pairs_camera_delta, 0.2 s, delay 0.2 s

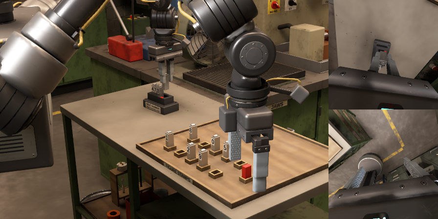R 141 100 907, 4 93 35, 20 34 -92, 110. L 7 -105 1794, 4 94 35, -78 25 -58, 19. Camera 1510, -4 -93 -35

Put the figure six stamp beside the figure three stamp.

R: position x=+0 y=+0 z=+0 | L: position x=-7 y=+12 z=+23 rotation rx=+0.5 ry=-0.3 rz=-0.3 grip=-19
